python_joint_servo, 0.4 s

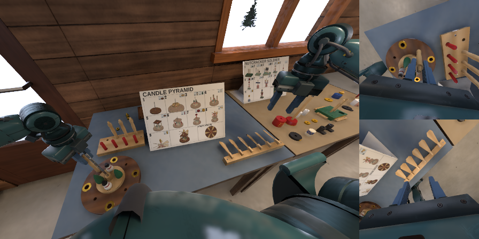R joints 124 93 -104 110 -85 110 52, 329 -472 279, -1 0 -100, -57 -82 1, 50. L joints 82 57 -89 112 84 -86 -64, 424 241 136, 1 0 -100, 87 -50 1, 17. Torso joints 394. Base. Head -17 43. Camera 108 -24 547, 69 -21 -69, -29 -96 0
right.servo_j([2.171, 1.623, -1.823, 1.915, -1.476, 1.917, 0.915])
right.gripper.move(0.050)
left.servo_j([1.439, 0.986, -1.557, 1.953, 1.461, -1.503, -1.123])
left.gripper.move(0.017)
torso.move(0.394)
base.move(0.000, 0.000, 0.000)
head.move(-0.299, 0.758)

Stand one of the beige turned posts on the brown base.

left.servo_j([1.418, 0.983, -1.565, 1.947, 1.440, -1.482, -1.124])
left.gripper.move(0.010)
head.move(-0.302, 0.758)
